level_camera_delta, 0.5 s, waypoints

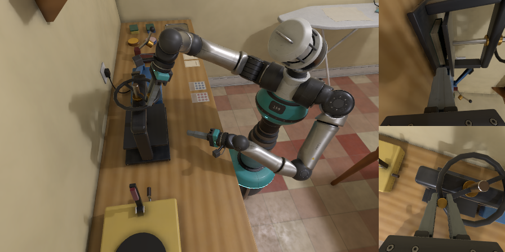R -140 524 520, -39 91 -14, -34 0 94, 18. L 9 751 536, -91 20 37, -18 -98 9, 0. Camera 1635, 1 79 61, 100 -1 0

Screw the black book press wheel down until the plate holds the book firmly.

R386498496501499499497 L500500500501500500501
